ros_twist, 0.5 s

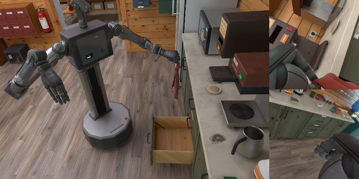R 568 -451 1246, 0 0 -100, 100 0 0, 114, tips 18 -13 147, 25 124 148, 5 125 149, -15 125 145, -33 123 122. L 546 590 964, 32 55 -77, -90 -9 -43, 0, tips 16 -45 149, 20 -61 149, 7 -53 75, -12 -51 66, -26 -50 61. Camera 1554 -623 1947, -64 44 -63, 63 77 -10

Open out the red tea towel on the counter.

right_twist: {linear: {x: 0.000, y: 0.000, z: 0.000}, angular: {x: 0.00, y: 0.00, z: 0.00}}
right_gripper: {position: 0.114}
right_thumb: {thumb_x: 0.000, thumb_y: 0.000, thumb_z: 0.000}
right_index: {index_x: 0.000, index_y: 0.000, index_z: 0.000}
right_middle: {middle_x: 0.000, middle_y: 0.000, middle_z: 0.000}
right_ring: {ring_x: 0.000, ring_y: 0.000, ring_z: 0.000}
right_little: {little_x: 0.000, little_y: 0.000, little_z: 0.000}
left_twist: {linear: {x: 0.048, y: -0.105, z: 0.180}, angular: {x: 0.01, y: -0.09, z: -0.30}}
left_gripper: {position: 0.000}
left_thumb: {thumb_x: 0.000, thumb_y: 0.000, thumb_z: 0.000}
left_index: {index_x: 0.000, index_y: 0.000, index_z: 0.000}
left_middle: {middle_x: 0.000, middle_y: 0.000, middle_z: 0.000}
left_ring: {ring_x: 0.000, ring_y: 0.000, ring_z: 0.000}
left_little: {little_x: 0.000, little_y: 0.000, little_z: 0.000}
